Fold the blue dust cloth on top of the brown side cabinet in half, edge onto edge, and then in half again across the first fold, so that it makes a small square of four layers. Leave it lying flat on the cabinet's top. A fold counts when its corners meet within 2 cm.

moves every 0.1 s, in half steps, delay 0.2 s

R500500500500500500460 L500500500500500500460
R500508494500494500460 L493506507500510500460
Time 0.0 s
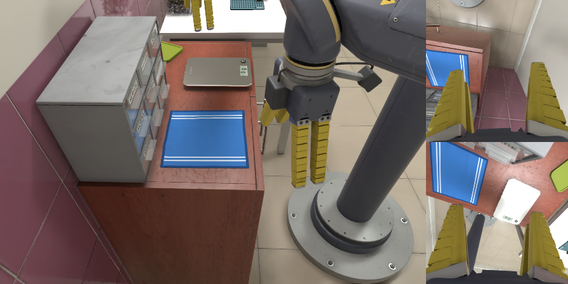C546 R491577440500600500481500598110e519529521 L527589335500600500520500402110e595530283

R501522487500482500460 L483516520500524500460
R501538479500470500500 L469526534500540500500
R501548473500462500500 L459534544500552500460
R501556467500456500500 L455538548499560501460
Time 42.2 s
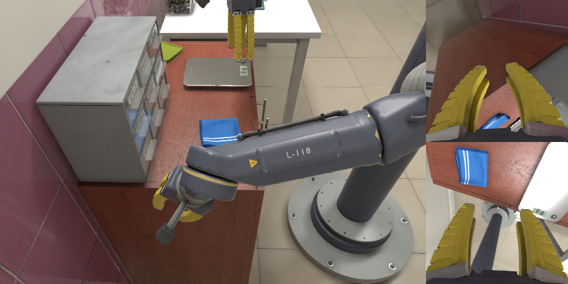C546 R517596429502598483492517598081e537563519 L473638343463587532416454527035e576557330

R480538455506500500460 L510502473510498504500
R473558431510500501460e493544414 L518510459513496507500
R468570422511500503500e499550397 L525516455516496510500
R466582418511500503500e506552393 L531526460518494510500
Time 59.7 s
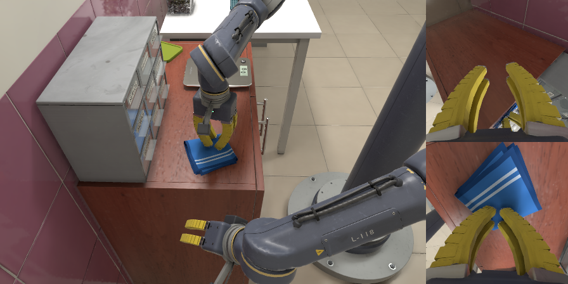C546 R499636388500600500408500539006e535576466 L486651331448571548422438506035e591570321

R497484494492500503500 L500446511486480480500
R494492492483500506500 L500442517484478479500
R493498490479500510500 L501438521482474476500e497478472
R492498483476500510500 L499432530479470473500e477474494
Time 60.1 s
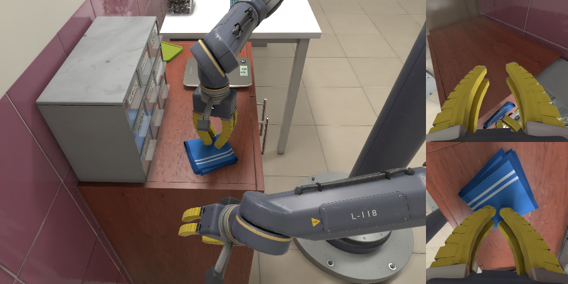C546 R498634387498600496408500539006e534576467 L486643332451579536415447502035e596570314

R493500484476500510500 L496438541479468470500
R493500490480500508500 L494448557479468470500
R494504494487500507500 L494474568477468469500
R496508496493500504500 L493502575477468469500
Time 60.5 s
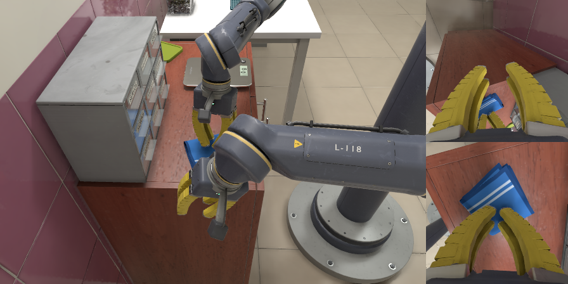C546 R497634384491597479408500539006e538579475 L485629341464592512407465488035e590563313

R501512499 L494520568477470472500
R500510500 L497524554482476476500
R500506500 L500520534487484484500
L500510517
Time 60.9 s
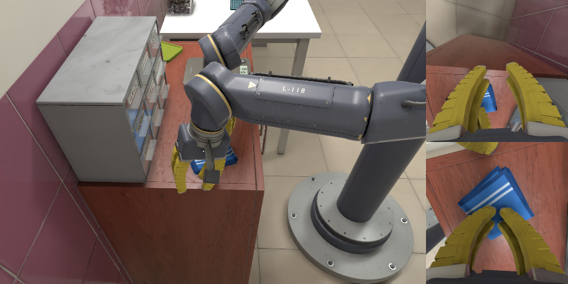C546 R496635384489597476408500539006e540581475 L484631353480598493406479474035e579560328

hold
L500500500
hold
L500504503501500499503
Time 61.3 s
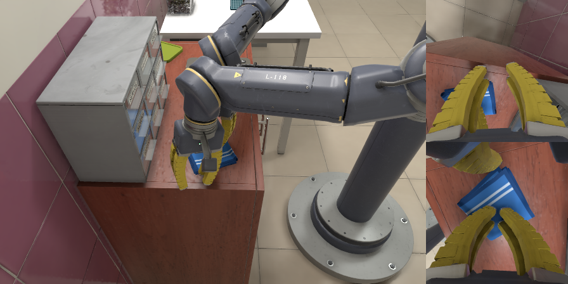C546 R496636384489597476408500539006e540581475 L484632356485598489406482471035e574558337

L499512504
L497514506
L500514503
L500510500499500501503
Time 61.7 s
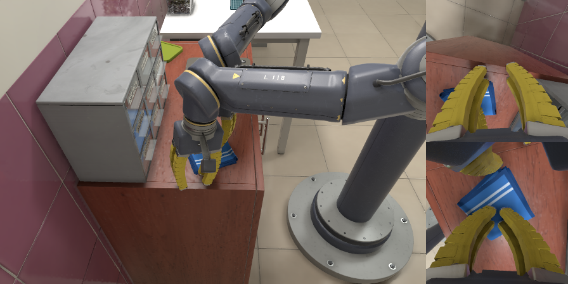C546 R496636384489597476408500539006e540581475 L484634357485598489406483470035e574558338

L501506499499500501496
L501506499
hold
hold
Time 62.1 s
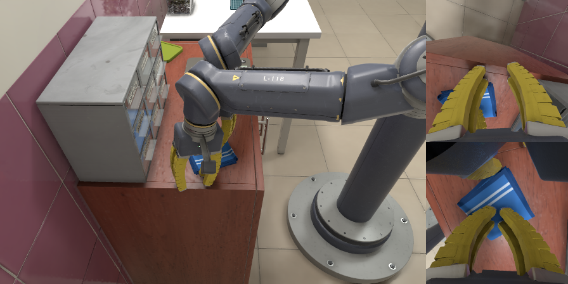C546 R496636384489597476408500539006e540581475 L484635357485598489406482471039e574558340

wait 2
L496504499
L493504499
L492504500
L493504501
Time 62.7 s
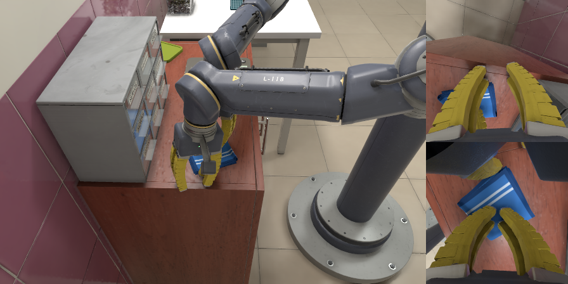C546 R496636384489597476408500539006e540581475 L484635357485598489406483471037e574558340

L493504501
hold
hold
L501504499
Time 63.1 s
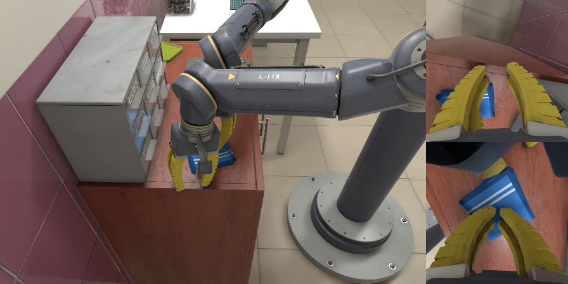C546 R496636384489597476408500539006e540581475 L482635357485598489406483471037e572556342

hold
L501502499
L501494499
L501484496
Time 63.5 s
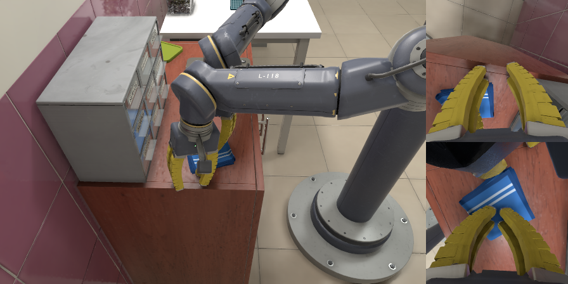C546 R496636384489597476408500539006e540581475 L482635357485598489406482471037e572556342

L506464489
L508452483
L507464484
hold
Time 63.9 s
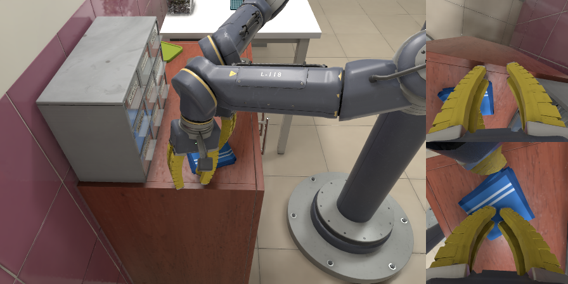C546 R496636384489597476408500539006e540581475 L483632356485598489406482471037e573557339

hold
L500500500
R500500500
R500490500
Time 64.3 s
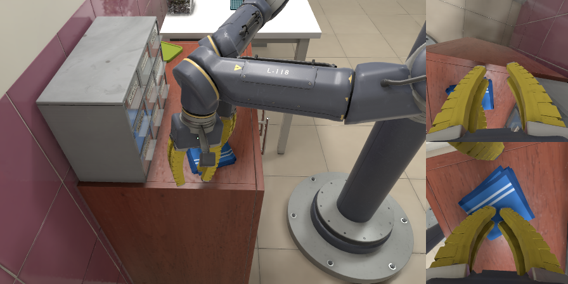C546 R496636384489597476408500539006e540581475 L484627354485598489406482471037e574556335

R501476501
R506456514
R510444527
R507460524
